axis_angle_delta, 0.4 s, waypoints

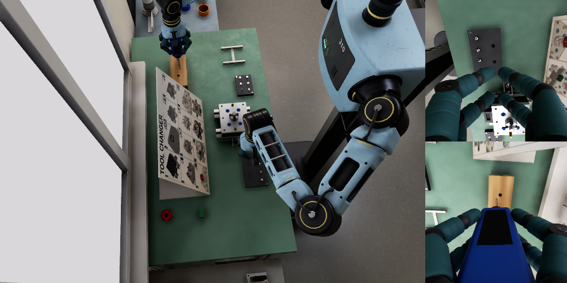R 574 -279 1093, 1 0 -100, 100 7 1, 34, tips 19 -25 130, 19 25 130, -19 27 130, -19 -26 130. L 341 146 1033, 0 1 -100, 100 -7 0, 3, tips 19 10 131, 19 -10 131, -19 -9 131, -19 10 131. Base. Camera 482 578 2106, -1 -41 -91, -100 8 -2

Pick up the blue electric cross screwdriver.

right position: -5.2 1.1 0.7; rotation: 0.00 0.03 1.00 18.1; gripper: 1.8; thumb: -0.1 2.3 -0.9; index: 0.0 -3.6 -1.8; middle: 0.0 -3.3 -1.5; ring: 0.0 3.2 -1.4
left position: 0.0 0.0 0.0; gripper: 0.3; thumb: 0.0 0.0 -0.1; index: 0.0 0.1 0.0; middle: 0.0 0.0 0.0; ring: 0.0 0.0 0.0
base: 0.0 0.0 0.0
